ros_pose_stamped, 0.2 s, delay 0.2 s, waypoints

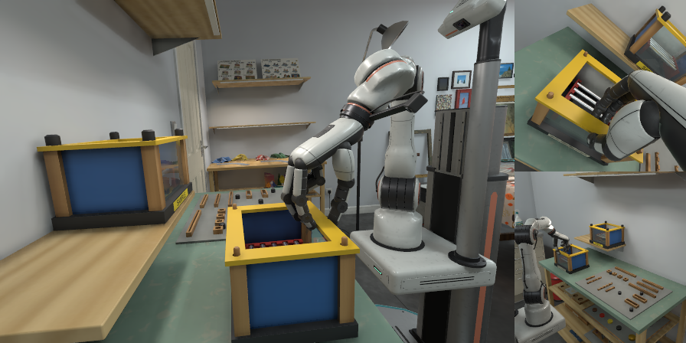R 447 347 159, -1 1 -100, 100 2 -1, 26, tips 21 43 176, 33 90 178, 9 90 178, -14 61 79, -31 60 72. Base. Camera 599 813 342, -7 -98 -18, -100 8 -5
pose: {position: {x: 0.4467, y: 0.3474, z: 0.1591}, orientation: {x: -0.700, y: -0.714, z: 0.001, w: 0.005}}
gripper: {position: 0.0260}
thumb: {thumb_x: 0.0212, thumb_y: 0.0430, thumb_z: 0.1765}
index: {index_x: 0.0334, index_y: 0.0902, index_z: 0.1782}
middle: {middle_x: 0.0088, middle_y: 0.0903, middle_z: 0.1781}
ring: {ring_x: -0.0142, ring_y: 0.0606, ring_z: 0.0790}
little: {little_x: -0.0314, little_y: 0.0599, little_z: 0.0718}
base: {forward: 0.0000, left: 0.0000, turn_left: 0.000}

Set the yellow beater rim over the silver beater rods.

pose: {position: {x: 0.4468, y: 0.3473, z: 0.1596}, orientation: {x: -0.700, y: -0.714, z: -0.003, w: 0.002}}
gripper: {position: 0.0417}
thumb: {thumb_x: 0.0210, thumb_y: 0.0328, thumb_z: 0.1768}
index: {index_x: 0.0336, index_y: 0.0992, index_z: 0.1784}
middle: {middle_x: 0.0089, middle_y: 0.0994, middle_z: 0.1783}
ring: {ring_x: -0.0142, ring_y: 0.0586, ring_z: 0.0820}
little: {little_x: -0.0314, little_y: 0.0589, little_z: 0.0738}
base: {forward: -0.0002, left: 0.0000, turn_left: 0.001}
